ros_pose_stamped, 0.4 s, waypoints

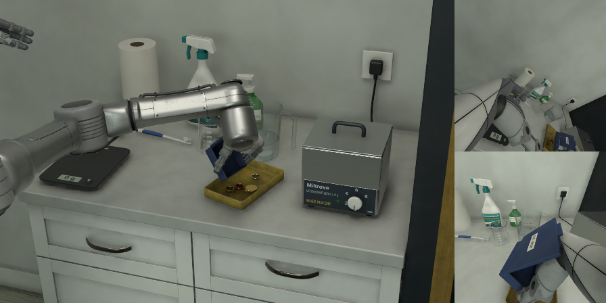R 758 -424 99, 20 50 -84, 93 -36 0, 78, tips 11 5 134, 25 98 135, 7 99 135, -11 94 132. L 629 30 412, 19 -91 -37, -91 -30 27, 104, tips 9 10 133, 25 -112 135, 7 -113 135, -11 -113 131. Camera -772 -967 979, 83 30 -47, 33 -95 -2
right_pose: {position: {x: 0.7583, y: -0.4242, z: 0.0992}, orientation: {x: -0.792, y: -0.542, z: -0.232, w: 0.158}}
right_gripper: {position: 0.0777}
right_thumb: {thumb_x: 0.0111, thumb_y: 0.0046, thumb_z: 0.1340}
right_index: {index_x: 0.0250, index_y: 0.0979, index_z: 0.1355}
right_middle: {middle_x: 0.0066, middle_y: 0.0992, middle_z: 0.1353}
right_ring: {ring_x: -0.0110, ring_y: 0.0936, ring_z: 0.1316}
left_pose: {position: {x: 0.6289, y: 0.0304, z: 0.4117}, orientation: {x: 0.711, y: -0.421, z: 0.381, w: 0.414}}
left_gripper: {position: 0.1037}
left_thumb: {thumb_x: 0.0088, thumb_y: 0.0099, thumb_z: 0.1331}
left_index: {index_x: 0.0249, index_y: -0.1125, index_z: 0.1348}
left_middle: {middle_x: 0.0065, middle_y: -0.1125, middle_z: 0.1353}
left_ring: {ring_x: -0.0114, ring_y: -0.1132, ring_z: 0.1313}

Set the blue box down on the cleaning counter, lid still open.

right_pose: {position: {x: 0.6688, y: -0.5615, z: 0.0858}, orientation: {x: -0.855, y: -0.517, z: -0.035, w: 0.022}}
right_gripper: {position: 0.0626}
right_thumb: {thumb_x: 0.0081, thumb_y: 0.0326, thumb_z: 0.1320}
right_index: {index_x: 0.0236, index_y: 0.0817, index_z: 0.1356}
right_middle: {middle_x: 0.0064, middle_y: 0.0909, middle_z: 0.1344}
right_ring: {ring_x: -0.0102, ring_y: 0.0918, ring_z: 0.1319}
left_pose: {position: {x: 0.6290, y: 0.0301, z: 0.4116}, orientation: {x: 0.712, y: -0.421, z: 0.381, w: 0.414}}
